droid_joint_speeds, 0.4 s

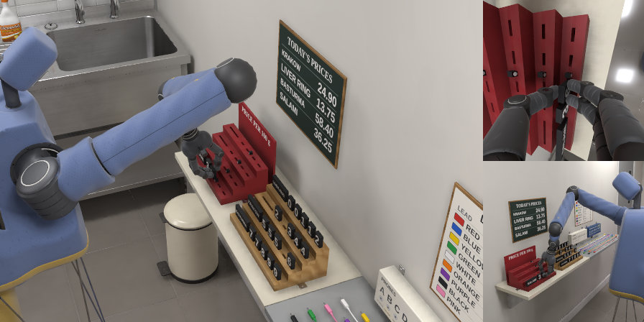R joints 115 9 -117 120 -68 -12 23, 677 61 65, 41 -3 -91, -91 7 -41, 9, tips 0 -17 177, 15 15 177, -15 15 177. Torso joints 646. Base. Camera -111 -1680 1449, 38 72 -58, 89 -46 1

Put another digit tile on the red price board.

[0.00, 0.00, 0.00, 0.00, 0.00, 0.00, 0.00, 0.86, 0.000, -0.023, 0.002, 0.000, 0.024, 0.003, 0.000, 0.024, 0.003, 0.000, 0.000, 0.000, 0.000]
